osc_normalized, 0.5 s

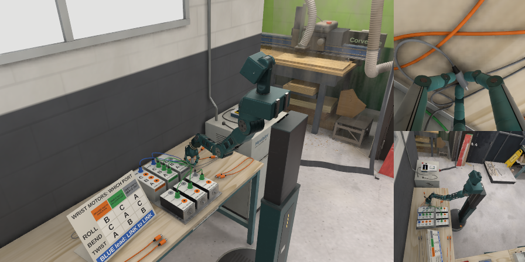R 596 -139 18, 0 0 -100, -97 -24 0, 20, tips 0 -17 151, 16 9 151, -16 9 151. Base. Camera -559 1183 1252, 56 -67 -48, -78 -63 -2

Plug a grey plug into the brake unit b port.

[0.000, 0.000, 0.037, 0.000, 0.000, 0.000, 0.94, 0.000, -0.002, 0.006, -0.008, 0.005, 0.000, 0.000, 0.000, 0.000, 0.000, 0.000, 0.000]
